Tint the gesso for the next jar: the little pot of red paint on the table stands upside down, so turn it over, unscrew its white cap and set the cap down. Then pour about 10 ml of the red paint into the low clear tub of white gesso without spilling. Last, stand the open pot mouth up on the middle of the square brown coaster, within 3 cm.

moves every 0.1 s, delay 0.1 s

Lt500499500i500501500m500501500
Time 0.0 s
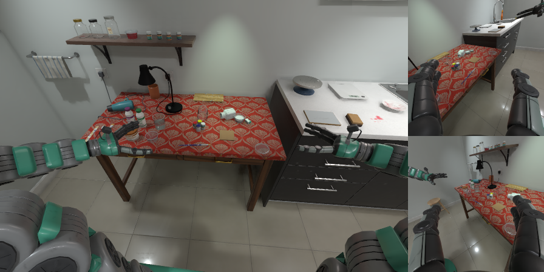C542 R594610369419513557558509581126t500425646i512574647m488574647e644562280 L441619380582520554551519416126t500575645i512426647m488426647e372564295

L502502504499499500500t500494500i500506500m500506500
L506505509499497500500t500488500i500512500m500512500
L512510518498494500500t500488500i500512500m500512500
L518515528496491500500t500490500i500511500m500511500
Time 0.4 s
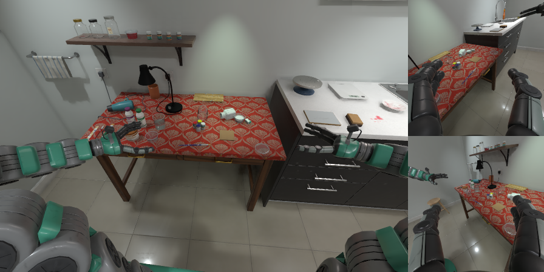C542 R594610369419513557558509581126t500425646i512574647m488574647e644562280 L443620382580520556553518417114t500566646i512435647m488435647e373565296

L522519536495489500500t500493500i500511500m500511500
L525520541495487501500t500495500i500511500m500511500e514526525
L523519538495487501500t500495500i500511500m500511500e515522524
L518515529496489501500t500494500i500511500m500511500e513520518
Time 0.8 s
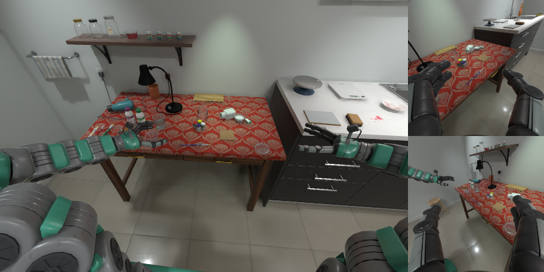C542 R594610369419513557558509581126t500425646i512574647m488574647e644562280 L452628398571524566565512425092t500557646i512448647m488448647e376575304

L514512524496491501500t500492500i500511500m500511500e511519513
L513511522497492501500t500492500i500512500m500512500e512515514
L514510521497493501500t500491500i500512500m500512500e513510517
L513510519497493501500t500491500i500512500m500512500e514507518
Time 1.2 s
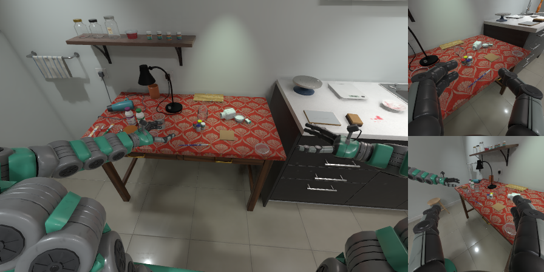C542 R594610369419513557558509581126t500425646i512574647m488574647e644562280 L458634409563528573574509433070t500549646i512461647m488461647e381582313

L513509518497493500500t500491500i500505500m500505500e514505518
L512510518497494500500t500491500i500505500m500505500e516502520
L512510520498494500500t500489500
L514512526497492501500t500497499i500505499m500505499
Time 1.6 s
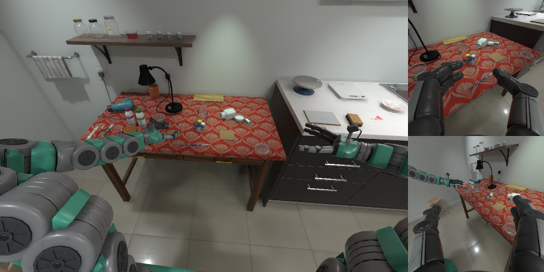C542 R594610369419513557558509581126t500425646i512574647m488574647e644562280 L464638416557531576579506439051t500538646i512470647m488470647e388584321

L517516532496489501500t500488497i500511497m500511497
L520518537496487501500t500496500i500499500m500499500e558476553
L522520542496486501500t500491498i500504499m500504499
L525522544495486501500t500501501i500495501m500495501
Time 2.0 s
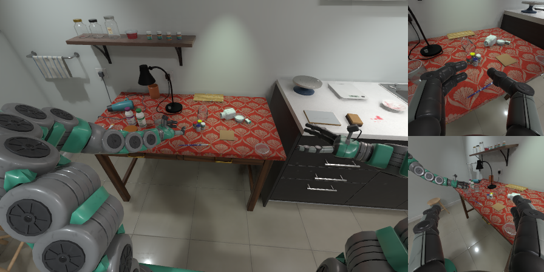C542 R594610369419513557558509581126t500425646i512574647m488574647e644562279 L471645430545537581587503450037t500529645i512475646m488475646e405575339

L527521545495485501500
L526519543496485501500i500496501m500496501e575498539
L521515533497488501500e566498529
L511506518e543495516
